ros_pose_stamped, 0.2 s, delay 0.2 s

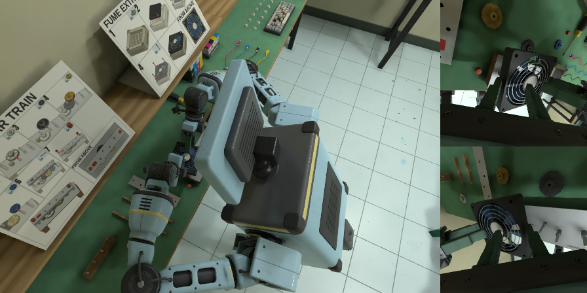R 444 -109 942, 0 55 -83, 1 -83 -55, 42. L 442 -12 943, 1 -53 -85, 1 -85 53, 42. Base. Camera 169 353 1892, 14 -46 -88, -95 -30 0
right_pose: {position: {x: 0.4438, y: -0.1087, z: 0.9419}, orientation: {x: -0.957, y: -0.006, z: -0.002, w: 0.290}}
right_gripper: {position: 0.0421}
left_pose: {position: {x: 0.4424, y: -0.0116, z: 0.9425}, orientation: {x: 0.961, y: 0.008, z: 0.001, w: 0.276}}
left_gripper: {position: 0.0420}
base: {forward: 0.0000, left: 0.0000, turn_left: 0.000}

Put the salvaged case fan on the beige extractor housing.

right_pose: {position: {x: 0.4434, y: -0.1036, z: 0.9426}, orientation: {x: -0.954, y: -0.007, z: -0.003, w: 0.301}}
right_gripper: {position: 0.0401}
left_pose: {position: {x: 0.4416, y: -0.0171, z: 0.9433}, orientation: {x: 0.958, y: 0.006, z: 0.001, w: 0.288}}
left_gripper: {position: 0.0400}
base: {forward: -0.0009, left: -0.0123, turn_left: -0.008}
